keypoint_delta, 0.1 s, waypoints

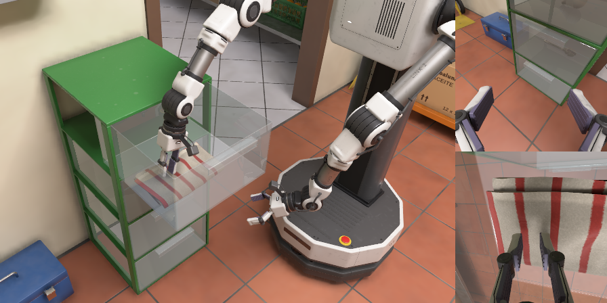R -143 858 908, -16 97 -17, 70 23 67, 24. L 122 1082 956, -88 45 13, 15 0 99, 96. Camera 1580, 3 65 76, 100 -4 0

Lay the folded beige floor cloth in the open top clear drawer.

R529488525498500499510501511 L500499501500501499502501498
